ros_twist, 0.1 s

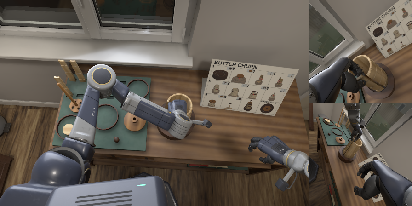R 404 -341 352, 0 0 -100, 57 82 0, 32, tips 15 23 124, 24 70 126, 6 70 125, -10 40 66, -22 38 59. L 471 -16 269, 1 -1 -100, -95 -31 -1, 5, tips 14 -35 124, 23 -55 125, 6 -54 125, -10 -43 56, -22 -42 51. Base. Camera 123 -34 1195, 36 14 -92, 38 -93 0

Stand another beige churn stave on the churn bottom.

right_twist: {linear: {x: 0.000, y: 0.000, z: 0.000}, angular: {x: 0.00, y: 0.00, z: 0.00}}
right_gripper: {position: 0.032}
right_thumb: {thumb_x: 0.000, thumb_y: 0.000, thumb_z: 0.000}
right_index: {index_x: 0.000, index_y: 0.000, index_z: 0.000}
right_middle: {middle_x: 0.000, middle_y: 0.000, middle_z: 0.000}
right_ring: {ring_x: 0.000, ring_y: 0.000, ring_z: 0.000}
right_little: {little_x: 0.000, little_y: 0.000, little_z: 0.000}
left_twist: {linear: {x: 0.009, y: -0.008, z: -0.030}, angular: {x: 0.08, y: 0.00, z: 0.14}}
left_gripper: {position: 0.000}
left_thumb: {thumb_x: 0.000, thumb_y: 0.000, thumb_z: 0.000}
left_index: {index_x: 0.000, index_y: 0.000, index_z: 0.000}
left_middle: {middle_x: 0.000, middle_y: 0.000, middle_z: 0.000}
left_ring: {ring_x: 0.000, ring_y: 0.000, ring_z: 0.000}
left_little: {little_x: 0.000, little_y: 0.000, little_z: 0.000}
cmd_vel: {linear: {x: 0.000, y: 0.000}, angular: {z: 0.00}}
